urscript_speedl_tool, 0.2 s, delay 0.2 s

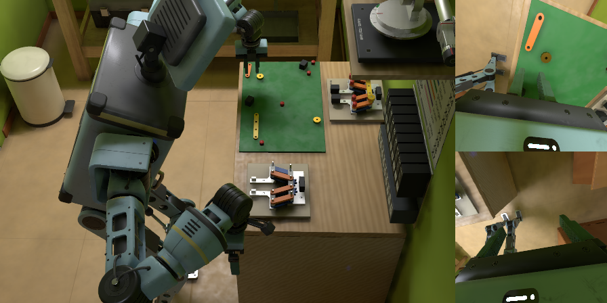R -46 1341 803, 0 100 0, -5 0 -100, 110. L 12 1484 1637, 0 100 -1, 100 0 2, 27. Base. Camera 1563, -4 76 64, 100 5 0

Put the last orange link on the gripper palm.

speedl(in_tool([0.000, 0.000, 0.000, 0.00, 0.00, 0.00]), a=5) # right
rq_move(0) # right
speedl(in_tool([0.066, -0.023, 0.093, 0.00, -0.02, 0.18]), a=5) # left
rq_move(193) # left
set_base([0.000, 0.000, 0.00])
